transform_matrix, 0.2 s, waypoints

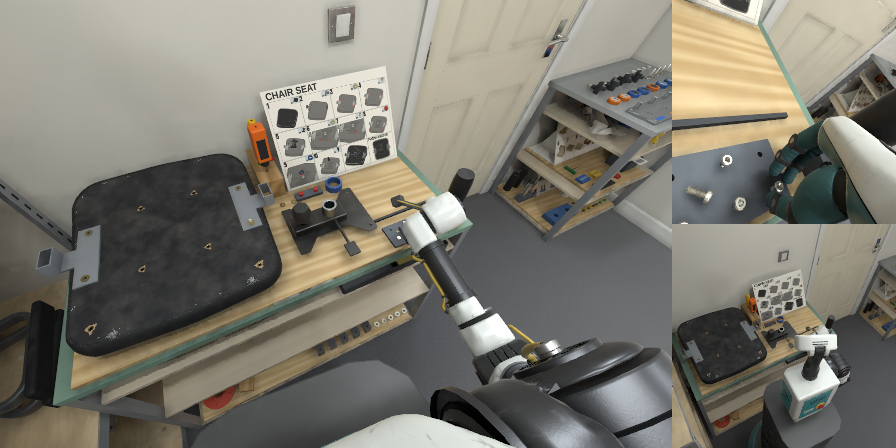R 461 -447 41, 5 -5 -100, 74 -67 7, 13, tips 15 33 124, 24 62 126, 6 62 126, -10 40 64, -21 39 57. Base. Head -20 50. Camera 72 -31 677, 59 -22 -78, -34 -94 0
matrix: 0.667 0.743 0.054 0.461 0.745 -0.666 -0.047 -0.447 0.001 0.072 -0.997 0.041; gripper: 0.013; thumb: 0.015 0.033 0.124; index: 0.024 0.062 0.126; middle: 0.006 0.062 0.126; ring: -0.010 0.040 0.064; little: -0.021 0.039 0.057
base: 0.000 0.000 0.000
head: -0.348 0.873

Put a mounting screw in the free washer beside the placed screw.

matrix: 0.667 0.743 0.054 0.460 0.745 -0.666 -0.047 -0.447 0.001 0.072 -0.997 0.039; gripper: 0.014; thumb: 0.015 0.033 0.125; index: 0.025 0.062 0.126; middle: 0.006 0.061 0.125; ring: -0.010 0.040 0.065; little: -0.021 0.039 0.059
